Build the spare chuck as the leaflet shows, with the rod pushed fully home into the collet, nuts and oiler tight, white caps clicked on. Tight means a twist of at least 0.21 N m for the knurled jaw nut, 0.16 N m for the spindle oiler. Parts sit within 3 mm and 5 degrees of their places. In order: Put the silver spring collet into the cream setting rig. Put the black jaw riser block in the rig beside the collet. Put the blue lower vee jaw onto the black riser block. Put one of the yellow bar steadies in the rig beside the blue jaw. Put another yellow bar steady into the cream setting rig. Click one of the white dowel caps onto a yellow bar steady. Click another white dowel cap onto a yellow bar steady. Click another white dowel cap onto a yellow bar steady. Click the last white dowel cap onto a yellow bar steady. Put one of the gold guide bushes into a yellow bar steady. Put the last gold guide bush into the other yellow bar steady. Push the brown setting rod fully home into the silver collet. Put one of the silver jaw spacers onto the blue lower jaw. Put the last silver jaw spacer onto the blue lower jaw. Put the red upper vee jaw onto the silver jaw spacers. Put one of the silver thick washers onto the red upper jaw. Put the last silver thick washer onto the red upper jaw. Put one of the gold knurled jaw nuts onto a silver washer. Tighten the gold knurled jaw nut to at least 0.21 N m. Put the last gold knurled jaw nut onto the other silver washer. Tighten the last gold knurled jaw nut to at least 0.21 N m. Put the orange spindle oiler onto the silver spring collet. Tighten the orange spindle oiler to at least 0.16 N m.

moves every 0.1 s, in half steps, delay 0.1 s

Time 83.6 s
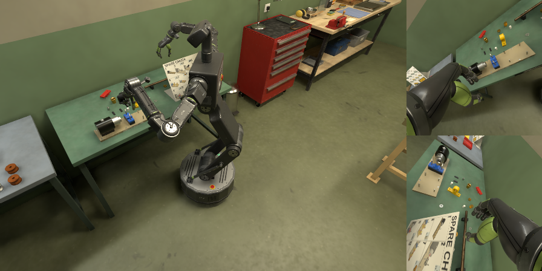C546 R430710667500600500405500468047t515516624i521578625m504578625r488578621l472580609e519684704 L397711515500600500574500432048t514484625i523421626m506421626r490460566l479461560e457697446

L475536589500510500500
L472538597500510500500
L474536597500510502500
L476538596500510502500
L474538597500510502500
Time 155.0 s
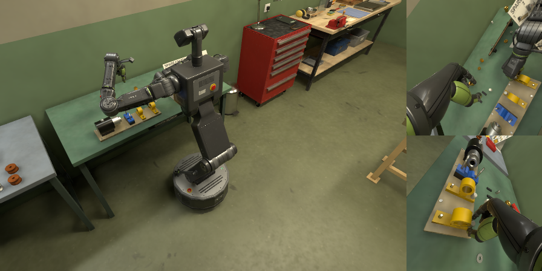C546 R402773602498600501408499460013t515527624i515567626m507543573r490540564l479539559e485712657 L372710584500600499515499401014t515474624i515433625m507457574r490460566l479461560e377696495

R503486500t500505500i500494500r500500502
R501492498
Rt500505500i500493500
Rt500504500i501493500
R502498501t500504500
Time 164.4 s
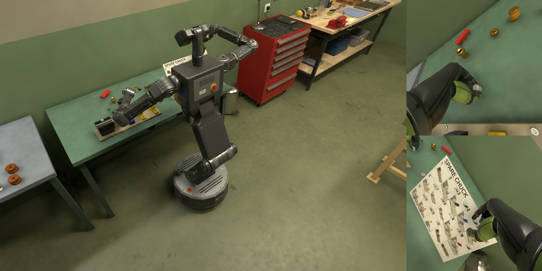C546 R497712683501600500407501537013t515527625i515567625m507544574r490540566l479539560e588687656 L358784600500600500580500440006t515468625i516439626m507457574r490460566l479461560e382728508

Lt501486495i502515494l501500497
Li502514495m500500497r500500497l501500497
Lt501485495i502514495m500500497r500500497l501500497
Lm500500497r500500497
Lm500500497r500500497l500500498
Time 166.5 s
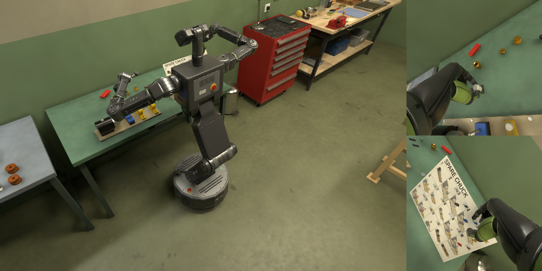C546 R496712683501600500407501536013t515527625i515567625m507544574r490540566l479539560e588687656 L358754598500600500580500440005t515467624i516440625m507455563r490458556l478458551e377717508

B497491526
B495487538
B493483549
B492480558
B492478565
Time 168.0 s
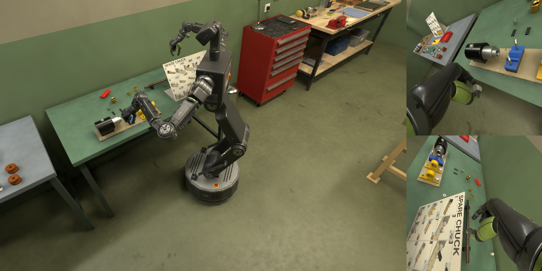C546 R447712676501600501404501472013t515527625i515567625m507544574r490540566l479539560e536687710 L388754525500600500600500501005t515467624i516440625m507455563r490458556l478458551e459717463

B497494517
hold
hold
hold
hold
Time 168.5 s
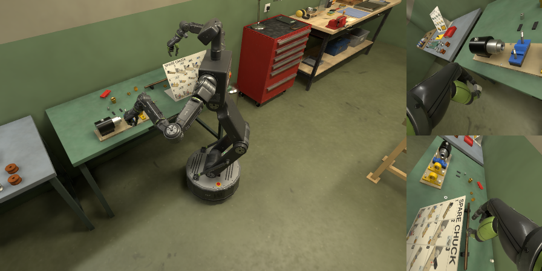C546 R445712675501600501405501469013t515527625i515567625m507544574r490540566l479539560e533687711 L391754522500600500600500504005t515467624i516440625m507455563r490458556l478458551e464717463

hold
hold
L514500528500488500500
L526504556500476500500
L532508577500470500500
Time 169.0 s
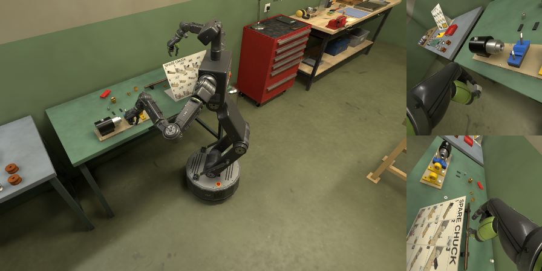C546 R446712675501600501405501469013t515527625i515567625m507544574r490540566l479539560e533687711 L393755528500600500599500512005t515467624i516440625m507455563r490458556l478458551e460721467

L536508586500466500500
L540510592500464500500
L539512588500464500500
L534512577500470500500e454514583
L528512564500476500500e441454549
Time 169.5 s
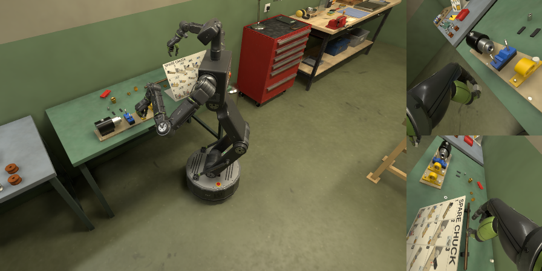C546 R445712675501600501405501469013t515527625i515567625m507544574r490540566l479539560e533687711 L403758551500600501590500543005t515467624i516440625m507455563r490458556l478458551e447732491

L524514554500478500500e432418537
L527520560500472498500e432414555
L534526575502466498500e436422587
L538530582502464500500e449436609
L540534584500464500500e468464613
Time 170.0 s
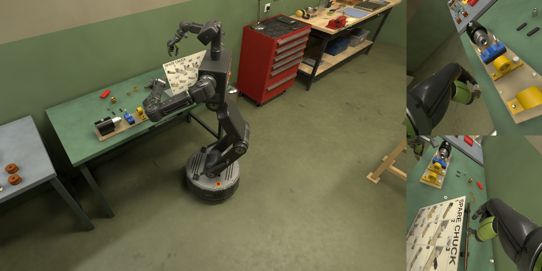C546 R445712675501600501405501469013t515527625i515567625m507544574r490540566l479539560e533687711 L412766573499600500573501569005t515467624i516440625m507455563r490458556l478458551e430712511

L535530572500468498500e485484605
L530524557500474498500e496496580
L519514533502484500500e500500551
L508504511
hold
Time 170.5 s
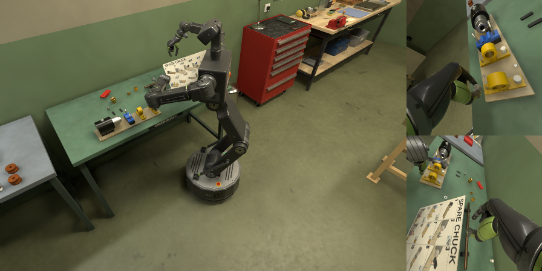C546 R446712675501600501405501469013t515527625i515567625m507544574r490540566l479539560e533687711 L417771584500600500560501580005t515467624i516440625m507455563r490458556l478458551e429710529

hold
hold
hold
L500500500
L498500502e499494506
L496502503e498488509
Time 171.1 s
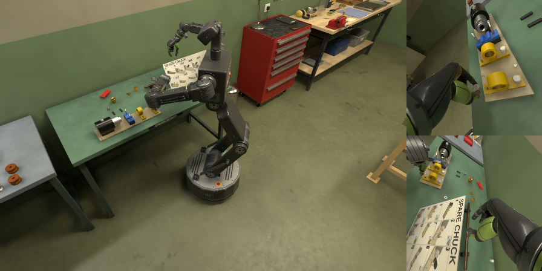C546 R446712675501600501405501469013t515527625i515567625m507544574r490540566l479539560e533687711 L417771584500600500561500580005t515467624i516440625m507455563r490458556l478458551e428710529

L495502503e497482513
L495504503e498488509
L495502505e499488513
L497502505e499488513
L495502505e499488513
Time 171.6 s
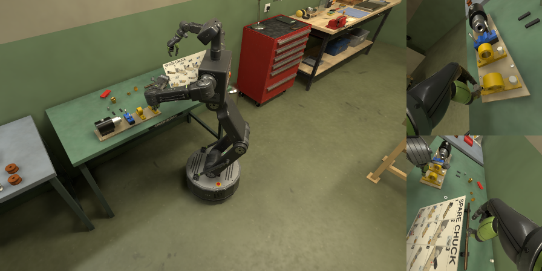C546 R446712675501600501405501469013t515527625i515567625m507544574r490540566l479539560e533687711 L415772586500600500561500579005t515467624i516440625m507455563r490458556l478458551e428706532

L496502503e498488511
L498504500e500494508
L500506500
L502508498
L502510498
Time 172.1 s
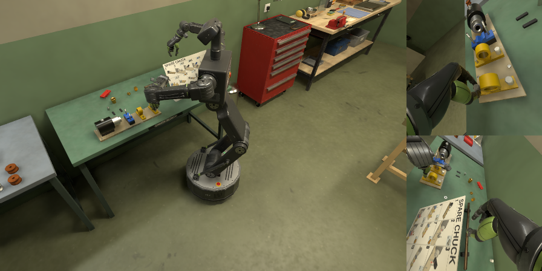C546 R446712675501600501405501469013t515527625i515567625m507544574r490540566l479539560e533687711 L414774586500600500561500580005t515467624i516440625m507455563r490458556l478458551e428705533

L502510498
L502506500
L502502500
hold
hold
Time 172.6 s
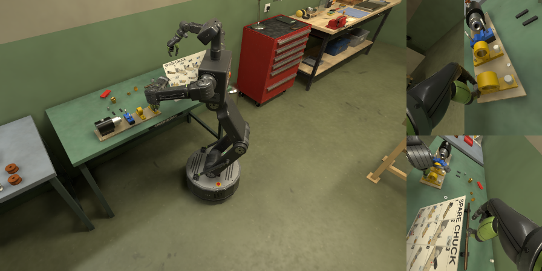C546 R446712675501600501405501469013t515527625i515567625m507544574r490540566l479539560e533687711 L414776587500600500561500580005t515467624i515439626m507455563r490458556l478458551e428706534

Lt501487496i502513496r500499500
Lt501494498i501506498
Lt500501500i500499500r500501500
Lt500503500i500498500r500501500
Lt500505500i500496500
Lt500506500i500495500m500500502r500501502l500501501
Lt500504500m500500504r500501506l501502505
Lm500502508r500501505l500501504
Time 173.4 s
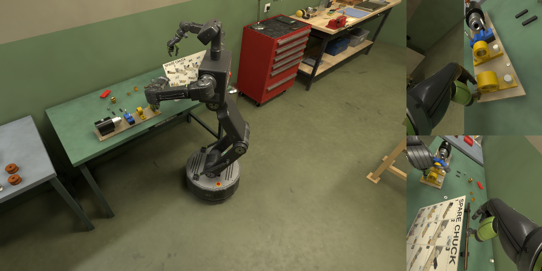C546 R446712675501600501405501469013t515527625i515567625m507544574r490540566l479539560e533687711 L414776587500600500561500579013t515473624i515433626m507455564r490459557l478459552e428706534

Lm499502508l500501502
Lm499500506r500500502l501502503
L502496498m500500502r500500502
L502490498m500499502r500500502
L502480498r500500502l500500502
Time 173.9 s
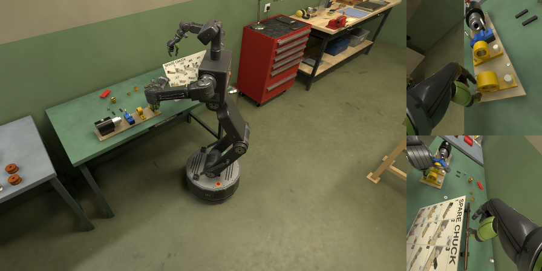C546 R446712675501600501405501469013t515527625i515567625m507544574r490540566l479539560e533687711 L414775587500600500561500579014t515474624i515432626m506457573r490460563l479462557e428706534

L502478498r500500502
L501482496t500498500i500504499r500500502l500499502
L500488498t500496500i500506499
L498492500i500505500
Lt500496500i500504500
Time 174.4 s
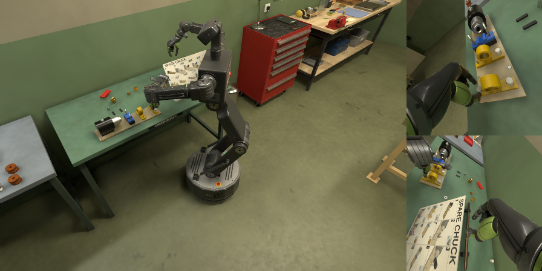C546 R446712675501600501405501469013t515527625i515567625m507544574r490540566l479539560e533687711 L414771587500600500561500579010t515471624i516436625m506456574r490460566l479461560e428704533

L500498498t500497500i500504500
Lt500497500i500505500
Lt499496500
Lt500496500i501504500
Lt500496500i500502500
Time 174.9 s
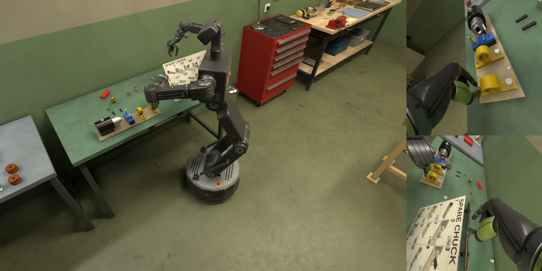C546 R446712675501600501405501469013t515527625i515567625m507544574r490540566l479539560e533687711 L414771587500600500561500580002t515466624i516442625m506456574r490460566l479461560e428704533

Lt500498499i500503499
Lt500500501i500501500
Lt500498499i500503499
Lt501493498i501507498m500500498r500500498l500500498
L503498495t500499500i500499500m500501500r500499500l501500500
Lm500500501r500500501l501500500
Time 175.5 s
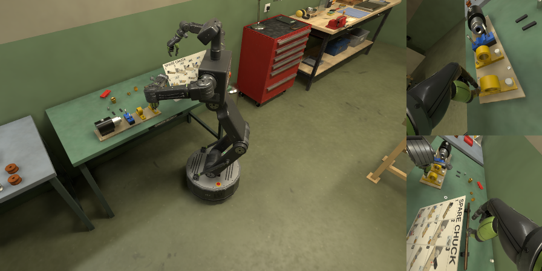C546 R446712675501600501405501469013t515527625i515567625m507544574r490540566l479539560e533687711 L414771587500600500561500580000t516460623i517448624m506456573r490460565l479461559e428704533

L502498498m500500501r500500501l500500501
hold
hold
L502502498
L502506498
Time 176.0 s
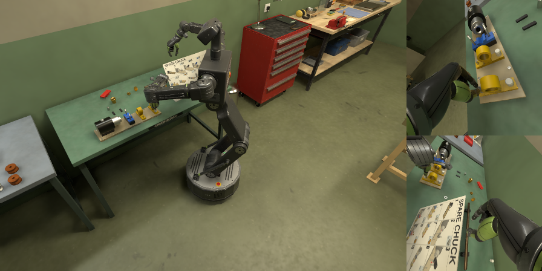C546 R446712675501600501405501469013t515527625i515567625m507544574r490540566l479539560e533687711 L414772587500600500561500580000t515462624i516444625m506456574r490460566l479461560e428704533

L502508498
L502508498
L502508498
L502510498i500499501
L502514498
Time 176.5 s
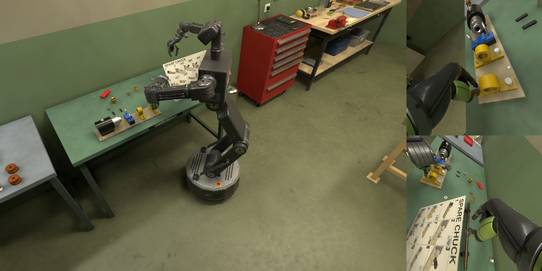C546 R446712675501600501405501469013t515527625i515567625m507544574r490540566l479539560e533687711 L414773587499600500561500580000t515462624i516444625m506456574r490460566l479461560e428705533

L502514498
hold
hold
L502482498t501509500i499489500
L502450500t501514500i498485500e493454504
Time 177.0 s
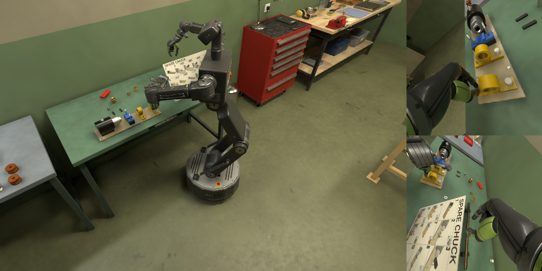C546 R446712675501600501405501469013t515527625i515567625m507544574r490540566l479539560e533687711 L414772587500600500561500580000t515464624i516442626m506456574r490460566l479461560e428705533

L500418500t500511500i498488500e491412506
Re502500500 L504400499t500504500i500496500e495390507
L505394497i500501500e503378505
L505394497t500499500e513380505
L502386498e521388502
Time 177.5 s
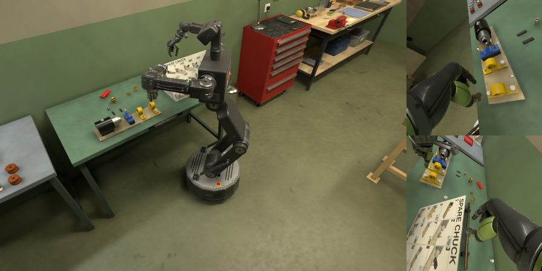C546 R446712675501600501405501469013t515527625i515567625m507544574r490540566l479539560e534687711 L413743587499600500560500580014t515474624i515433626m506456574r490460566l479461560e428675534

L502390498e528396498
L501392496e535402499
L502394498e536416499
L504408499e533434499
L504430497e531446502
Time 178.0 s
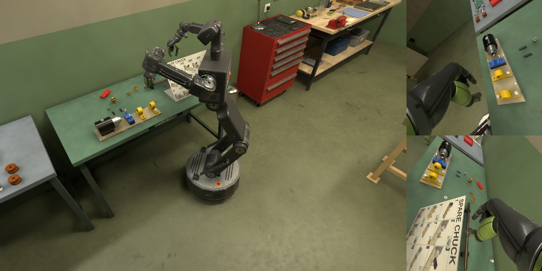C546 R446712675501600501405501469013t515527625i515567625m507544574r490540566l479539560e533687711 L413718587499600500560500580014t515473624i515433626m506456574r490460566l479461560e436651533

L502460498e521466504
hold
hold
hold
hold
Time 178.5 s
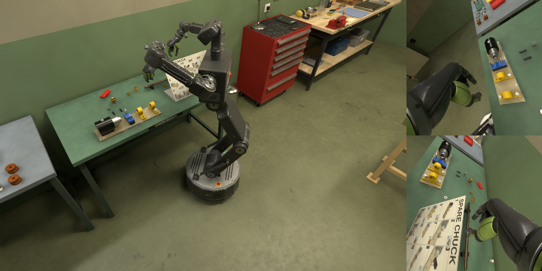C546 R445712675501600501405501469013t515527625i515567625m507544574r490540566l479539560e533687711 L413713587500600500560500580014t515473624i515433626m506456574r490460566l479461560e439646533

hold
B500500497
B501500491
B501500485
L502498498 B501499479
B502499473
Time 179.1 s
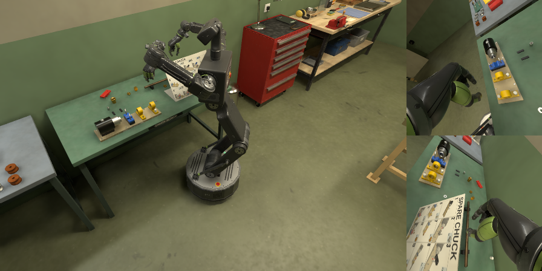C546 R448712678501600501404501473013t515527625i515567625m507544574r490540566l479539560e539687711 L413713591499600500563500578014t515473624i515433626m506456574r490460566l479461560e437646537

B503499467
B503499461
B503499456
B503499451
B503499446
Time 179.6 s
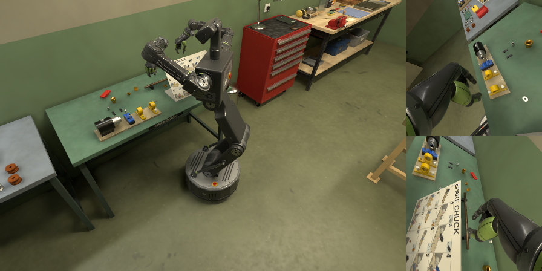C546 R463712689501600501401501487013t515527625i515567625m507544574r490540566l479539560e558687708 L415713608500600500573500568014t515473624i515433626m506456574r490460566l479461560e431646552

B504498441
B505498436
B505498432
B505498429
B505498426
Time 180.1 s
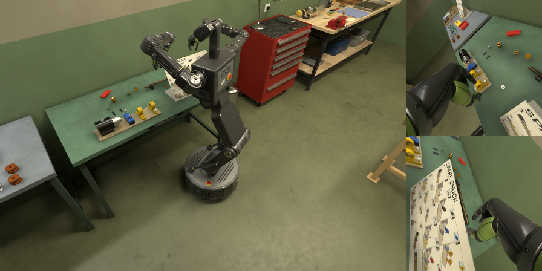C546 R493712704501600500401501514013t515527625i515567625m507544574r490540566l479539560e588687698 L425713638500600500589500546014t515473624i515433626m506456574r490460566l479461560e426646579

B505498423
B505498421
B505498419
B506497418
B506497417
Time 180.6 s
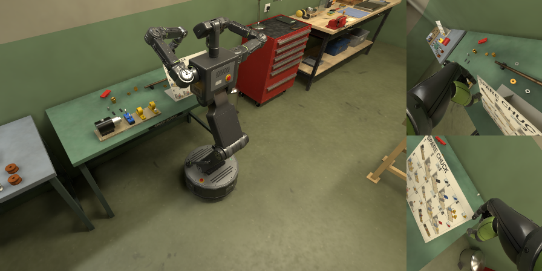C546 R526712709501600500408501540013t515527625i515567625m507544574r490540566l479539560e619687676 L444713665500600500598500520014t515473624i515433626m506456574r490460566l479461560e429646611

B506498416
B505498416
B506497416
B506497417
B505498419
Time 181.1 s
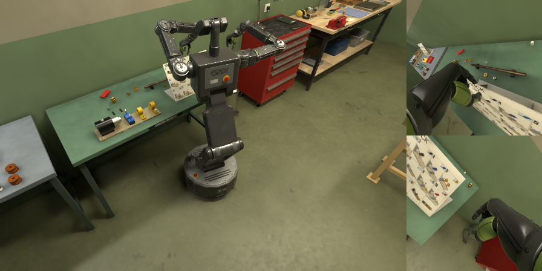C546 R566712705501600500426501567013t515527625i515567625m507544574r490540566l479539560e643687643 L474713689500600500599500488014t515473624i515433626m506456574r490460566l479461560e442646642

B505498421
B505498423
B505498425
B505498428
B505498432
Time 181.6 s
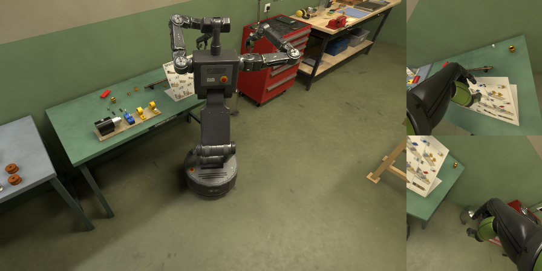C546 R600712689501600499449501586013t515527625i515567625m507544574r490540566l479539560e655687609 L507713701500600500591500459014t515473624i515433626m506456574r490460566l479461560e462646666

B504498436
B504499440
B504499444
B504499449
B503499455
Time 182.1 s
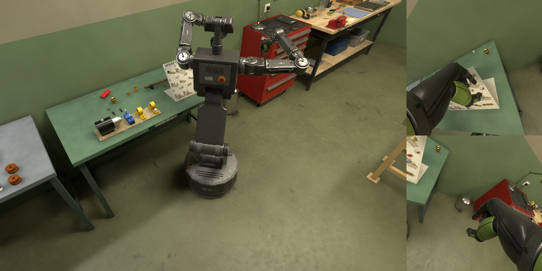C546 R622712671501600499470501595013t515527625i515567625m507544574r490540566l479539560e657687580 L534713704500600501579500439014t515473624i515433626m506456574r490460566l479461560e482646679

B503499460
B502499465
B502499471
B502499477
B501499483
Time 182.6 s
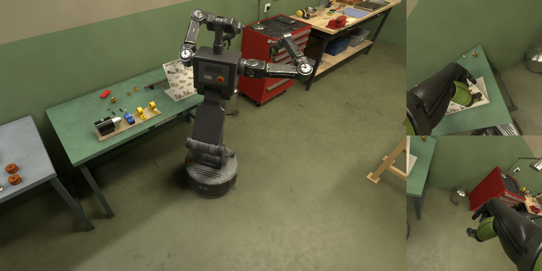C546 R633712658501600499483501599013t515527625i515567625m507544574r490540566l479539560e656687565 L550713702500600501570500429014t515473624i515433626m506456574r490460566l479461560e494646685

B500500490
B500500496
hold
hold
hold
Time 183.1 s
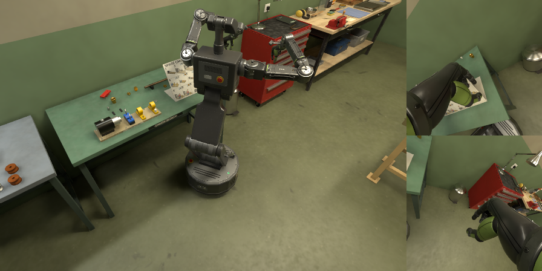C546 R635712655501600499486501599013t515527625i515567625m507544574r490540566l479539560e655687562 L553713702500600501569500427014t515473624i515433626m506456574r490460566l479461560e496646685

hold
hold
L468488512501508502500t500505500i500495500
L440476528499518503500t500506500i500494500e437476499
L419468540497526503500e416466490
L412466543498528505500e405476493
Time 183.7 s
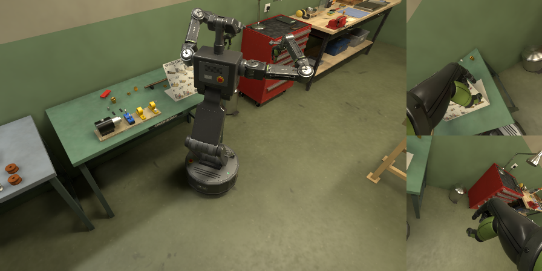C546 R635712655501600499486501599013t515527625i515567625m507544574r490540566l479539560e655687562 L543709707498600500559501420022t515479624i515427626m506456574r490460566l479461560e484642685

L408466545498530507500t500501500e400494497
L409468547498530507500e396504494
L409472547498530507500e395512490
L409476547498532507500e396520487
L404482546498534507500e396536487
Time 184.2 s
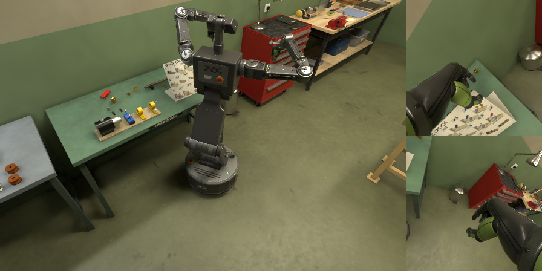C546 R635712655501600499486501599013t515527625i515567625m507544574r490540566l479539560e655687562 L521702719492600499536502407023t515479624i515427626m506456574r490460566l479461560e454644682

L402490545498534507500
L404494545498534507500
L405496544498534507500
L413498541499536509500
L418498539501536508500e434546470
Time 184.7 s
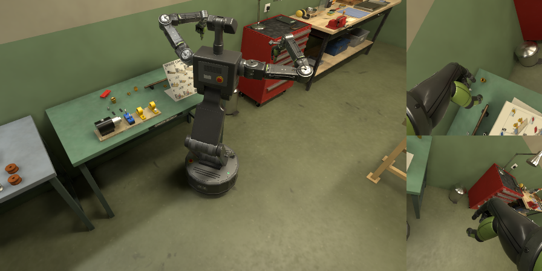C546 R634712655501600499486501599013t515527625i515567625m507544574r490540566l479539560e655687562 L494700732486599500504501400023t515479624i515427626m506456574r490460566l479461560e429657676

L423498535503536507500e443544469
L426500531503536507500e451540470
L430500530503536507500
L434498528503536507500
L436500528505534507500
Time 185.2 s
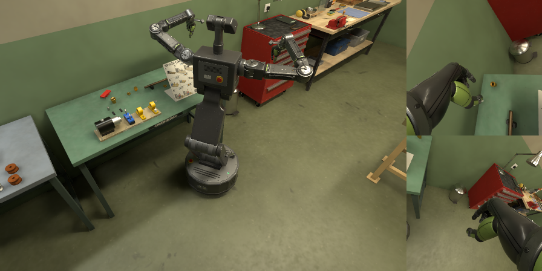C546 R634712655501600499486501599013t515527625i515567625m507544574r490540566l479539560e655687562 L474700742480598508470502405023t515479624i515427626m506456574r490460566l479461560e416669668

L434506528505534507500
L430518530505536507500
L429534532506536509500
L431554532503530507500
L437570527502524506500
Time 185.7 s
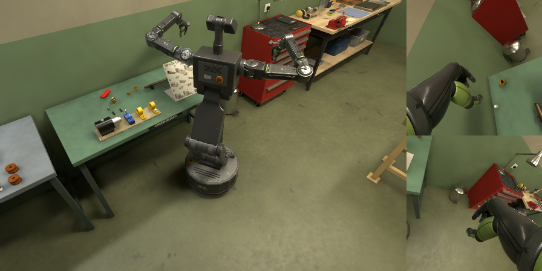C546 R634712655501600499486501599013t515527625i515567625m507544574r490540566l479539560e655687562 L455706752478596518441502419023t515479624i515427626m506456574r490460566l479461560e410679663

L447584523503516503500
L454590520503510501500
L458592519501508502500
L458592519501508502500
L460594518503508501500
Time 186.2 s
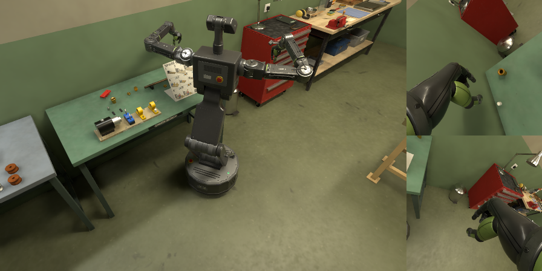C546 R634712655501600499486501599013t515527625i515567625m507544574r490540566l479539560e655687562 L441730759478595522431500428023t515479624i515427626m506456574r490460566l479461560e408685662

L460594518503508501500
L460592518503508501500
L459592521503508501500
L461592520503508501500
L462590517503508501500
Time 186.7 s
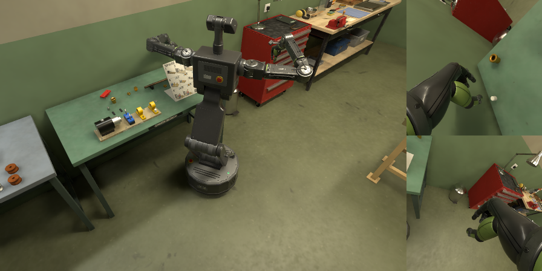C546 R634712655501600499486501599013t515527625i515567625m507544574r490540566l479539560e655687562 L430757764478594524426500433023t515479624i515427626m506456574r490460566l479461560e412689668

L467576515503506501500
L475556512503506501500
L487528505
hold
L501496497
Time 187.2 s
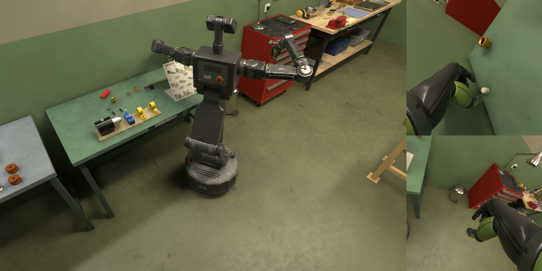C546 R634712655501600499486501599013t515527625i515567625m507544574r490540566l479539560e655687562 L423773768479594526423500437023t515479624i515427626m506456574r490460566l479461560e417695674

hold
hold
L501498497
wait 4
L501496497
L503496497
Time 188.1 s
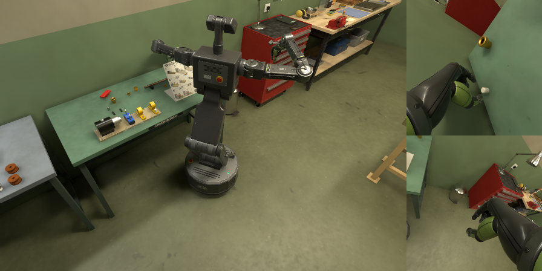C546 R634712655501600499486501599013t515527625i515567625m507544574r490540566l479539560e655687562 L423773768478594527423500437023t515479624i515427626m506456574r490460566l479461560e417695674

hold
hold
hold
L498518505
L492538512e523540519
L491544510e524544516
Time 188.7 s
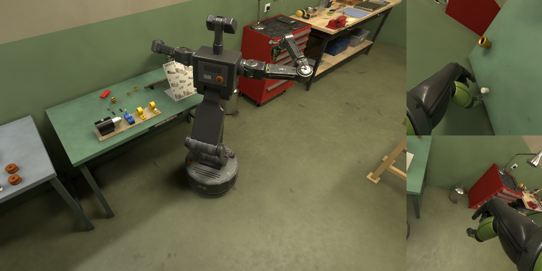C546 R634712655501600499486501599013t515527625i515567625m507544574r490540566l479539560e655687562 L423776769479594527423500437023t515479624i515427626m506456574r490460566l479461560e419699676

L490536506e521538515
L495516504e514522507
hold
L501496497
hold
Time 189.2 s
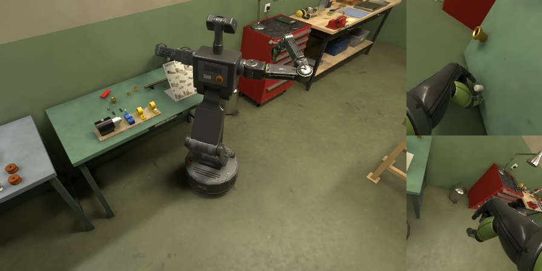C546 R634712655501600499486501599013t515527625i515567625m507544574r490540566l479539560e655687562 L421783770479594526423500437023t515479624i515427626m506456574r490460566l479461560e422704678

hold
hold
L498504501
L496508501t500495500i500505500
L498506501
